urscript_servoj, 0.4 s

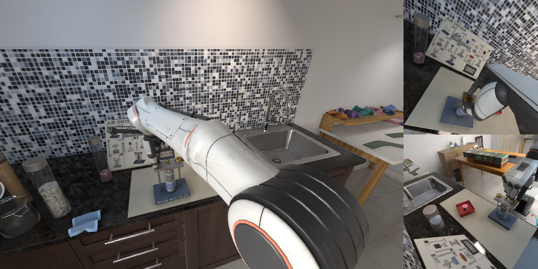R joints -23 3 93 -38 61 23, 631 192 195, 0 2 -100, 99 -14 0, 11, tips 22 44 176, 22 88 178, 10 64 90, -14 61 79, -31 59 72. Torso joints 430. Camera 31 137 618, 86 -20 -46, -23 -97 0
servoj([-0.3992, 0.0564, 1.6260, -0.6713, 1.0695, 0.4078])
rq_move(234)
set_thumb([0.022, 0.044, 0.176])
set_index([0.022, 0.088, 0.178])
set_middle([0.010, 0.064, 0.090])
set_ring([-0.014, 0.061, 0.079])
set_little([-0.031, 0.059, 0.072])
set_torso([0.430])

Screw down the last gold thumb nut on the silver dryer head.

servoj([-0.5200, 0.2157, 1.4318, -1.0931, 1.5691, 0.8943])
rq_move(255)
set_thumb([0.023, 0.059, 0.171])
set_index([0.025, 0.071, 0.173])
set_middle([0.010, 0.063, 0.090])
set_ring([-0.015, 0.060, 0.079])
set_little([-0.030, 0.059, 0.072])
